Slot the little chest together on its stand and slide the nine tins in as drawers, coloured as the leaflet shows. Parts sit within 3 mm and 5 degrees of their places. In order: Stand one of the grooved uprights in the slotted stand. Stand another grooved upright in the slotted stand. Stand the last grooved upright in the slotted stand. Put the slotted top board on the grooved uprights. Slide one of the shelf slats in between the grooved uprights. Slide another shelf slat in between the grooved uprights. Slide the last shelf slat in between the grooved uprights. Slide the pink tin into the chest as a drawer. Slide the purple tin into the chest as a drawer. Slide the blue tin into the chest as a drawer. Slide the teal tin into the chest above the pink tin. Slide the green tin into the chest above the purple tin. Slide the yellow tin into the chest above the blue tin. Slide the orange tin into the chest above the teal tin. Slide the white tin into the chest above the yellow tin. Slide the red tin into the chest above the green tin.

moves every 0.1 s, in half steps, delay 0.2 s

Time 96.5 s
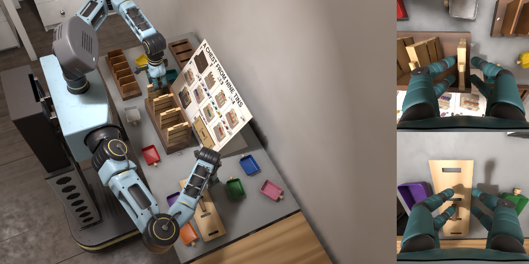C560 R530823377500600500592500540029t519478631i519522631m481522631r481478631e493755312 L481797476502600497458504591025t519521630i519480631m481479631r481520631e431739537

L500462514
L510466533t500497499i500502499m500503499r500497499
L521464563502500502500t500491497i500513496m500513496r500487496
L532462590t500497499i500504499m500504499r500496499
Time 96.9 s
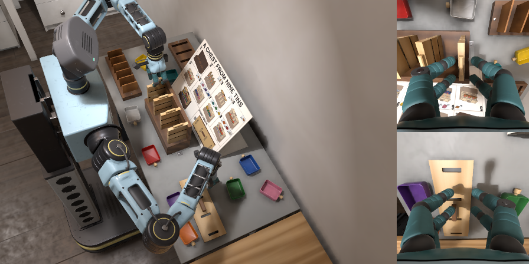C560 R530823377500600500592500540029t519478631i519522631m481522631r481478631e493755312 L481790478502600497458504591025t519521631i519480631m481479631r481520631e430736537

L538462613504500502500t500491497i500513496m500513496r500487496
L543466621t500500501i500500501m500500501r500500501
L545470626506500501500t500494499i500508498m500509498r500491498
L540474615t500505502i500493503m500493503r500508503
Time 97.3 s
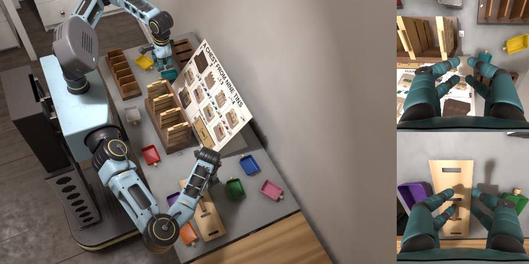C560 R530823377500600500592500540029t519478631i519522631m481522631r481478631e493755312 L487784493501600497458503591007t519513629i519490628m481489628r481510628e425736539

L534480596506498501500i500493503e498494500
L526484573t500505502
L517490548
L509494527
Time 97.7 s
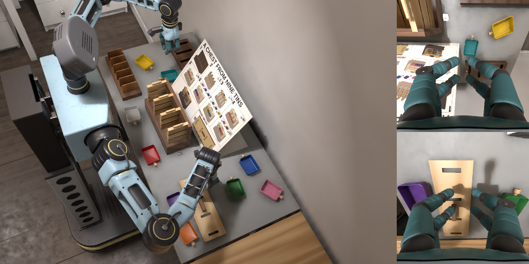C560 R530823377500600500592500540029t519478631i519522631m481522631r481478631e493755312 L493780512500600499458501591014t519516630i519486630m481485630r481515630e422736539

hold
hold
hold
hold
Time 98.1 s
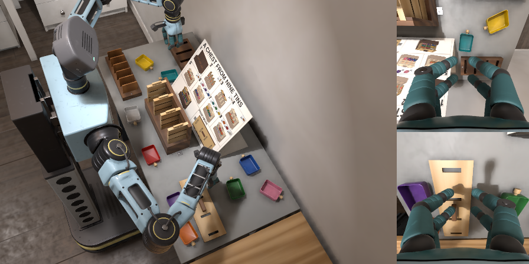C560 R530823377500600500592500540029t519478631i519522631m481522631r481478631e493755312 L495779517500600500457500590017t519517631i519484631m481483631r481517631e423736539

R497500488
R499500472
R498500447
R500498430502502500500
R498498425
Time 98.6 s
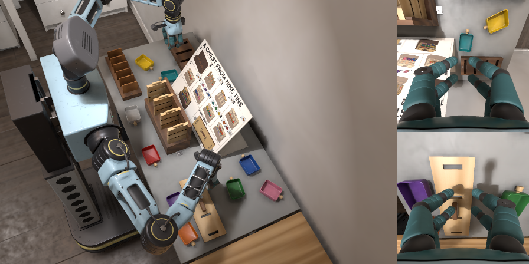C560 R530823375500600500592500540029t519478631i519522631m481522631r481478631e492754311 L495779517500600500457500590017t519517631i519484631m481483631r481517631e423735539

R497498431
R499500452
R499500470
hold
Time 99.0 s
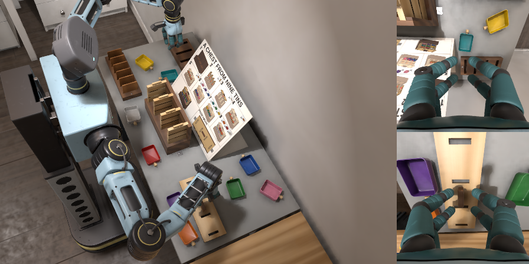C560 R531823363500600501592500539029t519478631i519522631m481522631r481478631e484748306 L495779516500600500457500590017t519517631i519484631m481483631r481517631e423736539

R499498494
hold
hold
hold
R498508500
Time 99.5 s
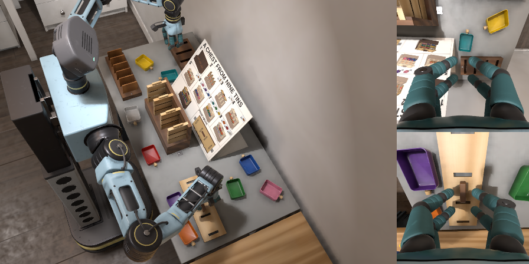C560 R531823360500600501592500539029t519478631i519522631m481522631r481478631e482747305 L495779516500600500457500590017t519517631i519484631m481483631r481517631e423736539

R498518500498500500500
R498534500
R498544500498502500500
R498546500
R498540500t500505500i500495500m500495500r500505500
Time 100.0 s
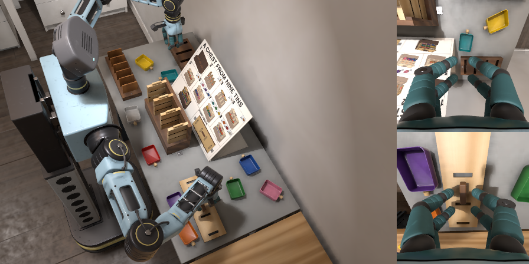C560 R531826360500600500592500539029t519478631i519522631m481522631r481478631e483748305 L495779517500600500457500590017t519517631i519484631m481483631r481517631e423735539

R496528500
R498518500t500506500i500495500m500495500r500505500
Rt500506500i500495500m500495500r500505500
Rt500506500i500495500m500495500r500505500
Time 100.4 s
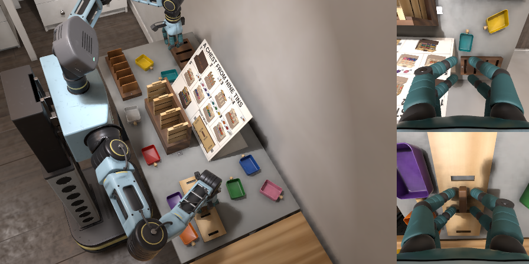C560 R531833360500600499592501538022t519481631i519519631m481519631r481481631e485750306 L495779516500600500457500590017t519517631i519484631m481483631r481517631e423735539

Rt500506500i500495500m500495500r500505500
Rt500501500i500495500m500495500r500505500
Ri500499500m500500499r500505500
Rt500507497i500492497m500491497r500508497
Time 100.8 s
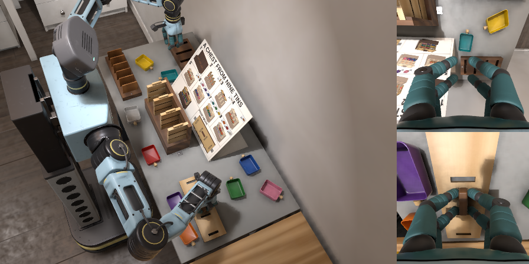C560 R531834360500600499592500538011t519487632i519515631m481515631r481486631e485750306 L495779517500600500457500590017t519517631i519484631m481483631r481517631e423735539

R498496500t500517492i500478489m500478489r500521489
R498492500t500524487i500466479m500466479r500532479
R498482500t500525486i500464476m500464477r500534477
R498470502
R498458502
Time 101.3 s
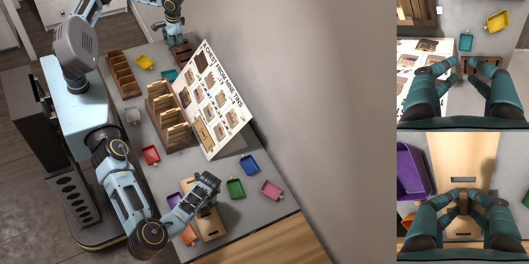C560 R531834360500600499592500538008t519489631i519513631m481513631r481489631e485750306 L495779516500600500457500590017t519517631i519484631m481483631r481517631e423736539

R498448502m500465477
R498452500e490496495
R498460500e492498495
Re496502496
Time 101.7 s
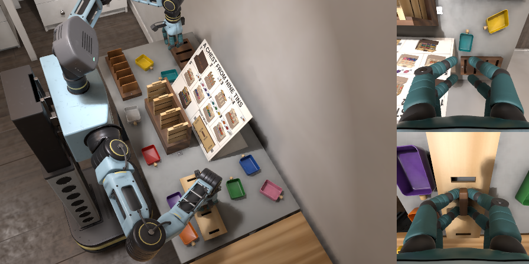C560 R531828360500600499592500538007t519490630i519513631m481513631r481489631e483748305 L495779516500600500457500590017t519517631i519484631m481483631r481517631e423735539

R498488500
hold
hold
hold
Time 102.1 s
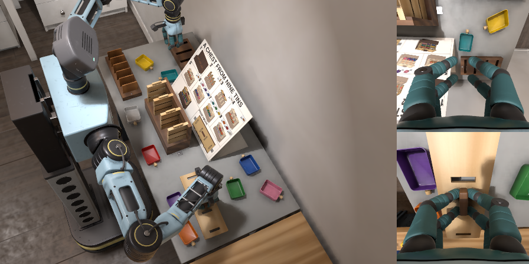C560 R531823360500600500592500538007t519490630i519513631m481513631r481489631e482748305 L495779516500600500457500590017t519517631i519484631m481483631r481517631e423736539

R495484511502500500500
R493466523506498503500
R487438545510498505500
R483416563513496507500
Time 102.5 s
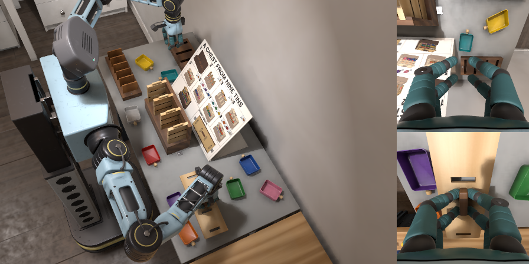C560 R531822361500600500592500538007t519490630i519513631m481513631r481489631e482748305 L495779516500600500457500590017t519517631i519484631m481483631r481517631e423736539

R479396578515496508500
R478386586517494508500
R476382588519494508500
R476384590519494510500
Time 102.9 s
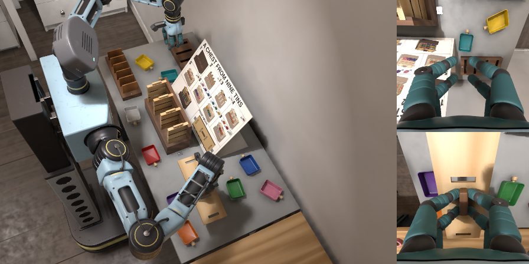C560 R528807371496600507592501540007t519490630i519513631m481513631r481489631e484748306 L495779516500600500457500590017t519517631i519484631m481483631r481517631e423736539

R467394595517496508500t500523488i500464476
R459410600513496507500
R444432608506496503500e580506561
R431452617502496500500e586502578
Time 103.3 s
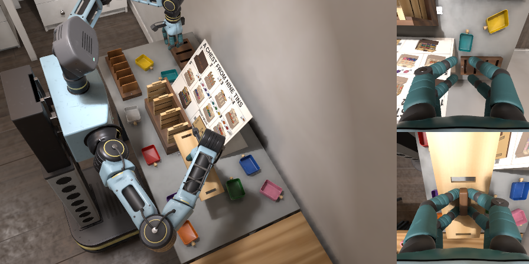C560 R523789387491598517590501543007t519490630i519513631m481513631r481489631e492750310 L495779516500600500457500590017t519517631i519484631m481483631r481517631e423736539

R420466622498496498500
R416474624496496498500
R414478625496496498500
R414478625496496498500
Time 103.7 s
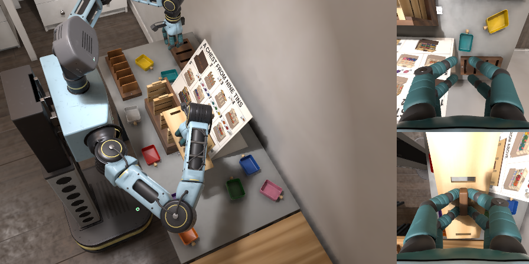C560 R514781404490598518590501544007t519490630i519513631m481513631r481489631e506750323 L495779517500600500457500590017t519517631i519484631m481483631r481517631e423735539

R416480620496498496500e558476647
R419484610496498496500
R432494591494500495500
R442504570494500495500
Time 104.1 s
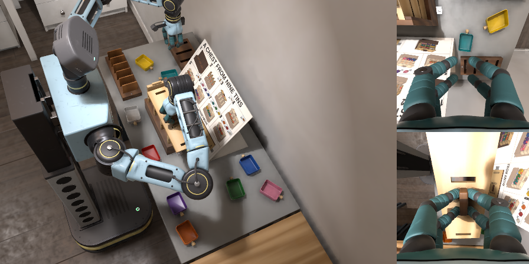C560 R499777425492599514589501546007t519490630i519513631m481513631r481489631e519749347 L495779517500600500457500590017t519517631i519484631m481483631r481517631e423735539

R456514550492502495500
R464520534493504493500
R469522527493504493500
R471522525493504493500
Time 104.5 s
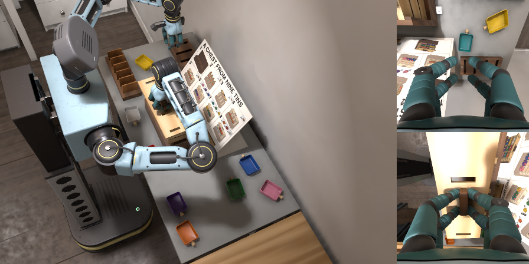C560 R488778439496600509589500546007t519490630i519513631m481513631r481489631e522745366 L495779517500600500457500590017t519517631i519484631m481483631r481517631e423736539

R473522523491504493500
R474520521491504493500
R478516518
R485510512496502498500
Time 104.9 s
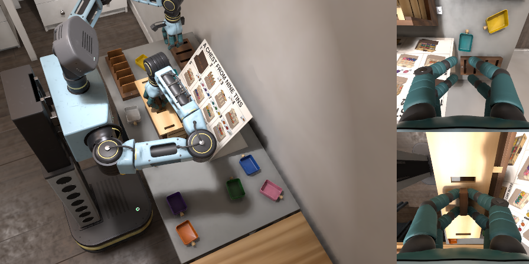C560 R484782443500600503590499544007t519490630i519513631m481513631r481489631e521744376 L495779517500600500457500590017t519517631i519484631m481483631r481517631e423736539

R489506505
hold
hold
hold
